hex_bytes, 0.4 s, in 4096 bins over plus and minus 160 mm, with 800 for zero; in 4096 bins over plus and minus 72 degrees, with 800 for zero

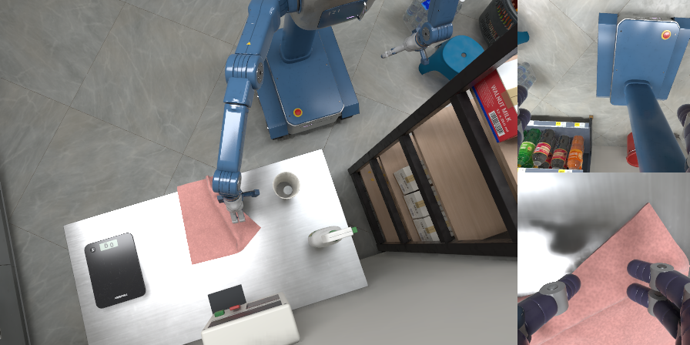R -73 1332 121, 7 97 -24, 18 -25 -95, 40, tips 0 -29 145, 12 28 147, -12 28 146. L 532 1362 709, -7 97 23, -96 0 -29, 126, tips 0 75 145, 12 -74 147, -12 -74 147. Camera 1396, 0 98 18, 100 0 0

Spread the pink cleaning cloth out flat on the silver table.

939A1186A7118DCBFAAEC800800800800800800800800800800800800800800800000800800800800800800800800800
